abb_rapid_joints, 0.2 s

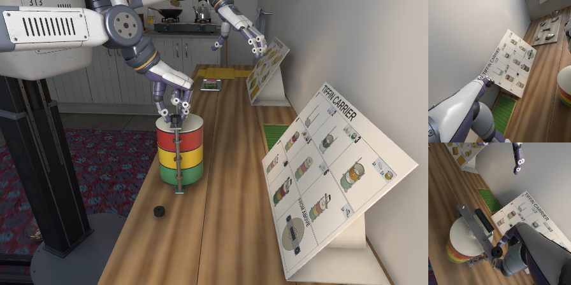R joints 89 43 -92 108 -104 52 -160, 542 -69 222, 0 0 -100, 65 76 0, 12, tips 15 28 124, 15 64 125, 6 45 62, -10 43 56, -22 41 51. L joints 109 57 -102 108 79 -60 39, 578 221 312, 0 0 -100, -96 30 0, 96, tips 15 35 108, 21 -128 108, 4 -128 109, -12 -129 106, -31 -124 85. Torso joints 739. Base. Camera 867 -586 473, -35 81 -47, 91 41 1
T_ROB_R: MoveAbsJ [88.6,42.5,-92.0,107.6,-103.5,52.2,-160.1], vmax, fine, tool0;
T_ROB_R: g_MoveTo 12.0;
T_ROB_R: Set_thumb [14.9,27.8,124.0];
T_ROB_R: Set_index [15.3,64.3,125.5];
T_ROB_R: Set_middle [6.4,45.3,62.4];
T_ROB_R: Set_ring [-9.7,42.7,56.2];
T_ROB_R: Set_little [-21.7,41.3,51.0];
T_ROB_L: MoveAbsJ [108.8,56.9,-101.8,108.1,78.8,-60.3,38.8], vmax, fine, tool0;
T_ROB_L: g_MoveTo 96.0;
T_ROB_L: Set_thumb [15.1,34.7,108.1];
T_ROB_L: Set_index [20.8,-128.4,108.4];
T_ROB_L: Set_middle [3.8,-128.4,109.4];
T_ROB_L: Set_ring [-12.2,-129.2,106.0];
T_ROB_L: Set_little [-30.6,-123.7,85.1];
Set_torso [738.5];
Set_base [0.0,0.0,0.0];

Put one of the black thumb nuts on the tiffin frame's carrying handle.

T_ROB_R: MoveAbsJ [88.5,42.7,-92.1,107.9,-103.7,52.1,-160.0], vmax, fine, tool0;
T_ROB_R: g_MoveTo 0.0;
T_ROB_R: Set_thumb [17.3,38.2,121.8];
T_ROB_R: Set_index [17.2,52.9,122.3];
T_ROB_R: Set_ring [-9.8,43.0,56.1];
T_ROB_R: Set_little [-21.2,40.9,51.3];
T_ROB_L: MoveAbsJ [108.8,56.9,-101.8,108.2,78.7,-60.4,38.9], vmax, fine, tool0;
T_ROB_L: Set_thumb [15.1,34.9,107.9];
T_ROB_L: Set_ring [-12.1,-129.2,105.9];
T_ROB_L: Set_little [-30.3,-123.9,84.4];
